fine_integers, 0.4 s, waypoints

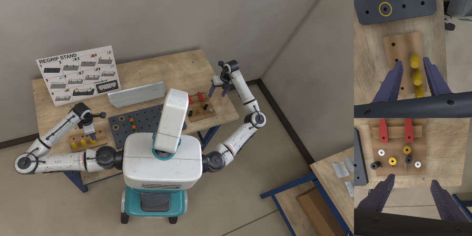R 519 -337 187, 0 0 -100, 18 -98 0, 77. L 252 364 104, 2 -3 -100, -93 -36 0, 44. Base. Camera -293 88 1328, 48 -14 -87, -1 -99 15
51916,-33733,18743,31272,2859,-10,7691,25249,36435,10445,25764,-17731,444,4384,0,0,0

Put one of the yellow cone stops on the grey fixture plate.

51915,-33697,18801,31302,3063,130,7691,24537,37677,6217,25826,-17811,133,4684,2,0,-1
